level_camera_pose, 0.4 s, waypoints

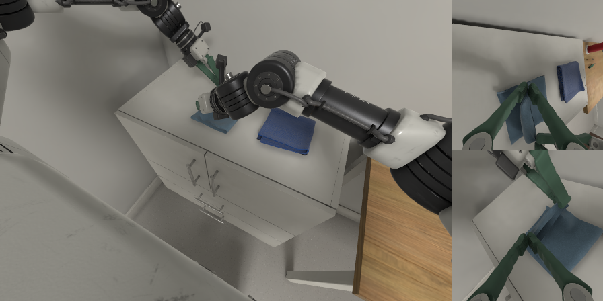R -72 405 453, -39 67 63, 91 16 39, 0. L -17 408 574, 59 80 -8, 56 -49 -67, 3. Camera 1277, 0 83 56, 100 0 0
R482601363461567563591516539000 L496602393559580492556451433003

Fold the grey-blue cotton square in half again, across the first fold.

R492589358461567563591516539004 L503592388560580497557454432002
